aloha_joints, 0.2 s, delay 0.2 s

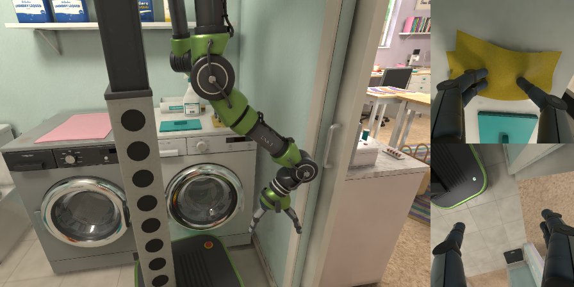R joints 21 -6 57 0 -86 0, 254 -287 731, 7 -3 -100, 94 -34 8, 126, tips 0 -75 146, 12 74 147, -12 74 147. L joints 47 2 77 21 -112 34, 326 431 880, 1 1 -100, -19 -98 -1, 48, tips 0 33 145, 12 -32 147, -12 -32 147. Torso joints 838. Base. Camera -101 -761 1282, 29 87 -41, 95 -33 -2
[0.824, 0.032, 1.342, 0.374, -1.957, 0.591, 0.38, 0.000, 0.033, 0.145, 0.012, -0.032, 0.147, -0.012, -0.032, 0.147, 0.360, -0.105, 0.989, -0.008, -1.505, -0.007, 1.00, 0.000, -0.075, 0.146, 0.012, 0.074, 0.147, -0.012, 0.074, 0.147, 0.838, 0.000, 0.000, 0.000]

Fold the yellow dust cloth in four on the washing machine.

[0.843, 0.031, 1.325, 0.361, -1.954, 0.568, 0.38, 0.000, 0.033, 0.145, 0.012, -0.032, 0.147, -0.012, -0.032, 0.147, 0.360, -0.105, 0.989, -0.009, -1.505, -0.007, 1.00, 0.000, -0.075, 0.146, 0.012, 0.074, 0.147, -0.012, 0.074, 0.147, 0.838, 0.000, 0.000, 0.000]
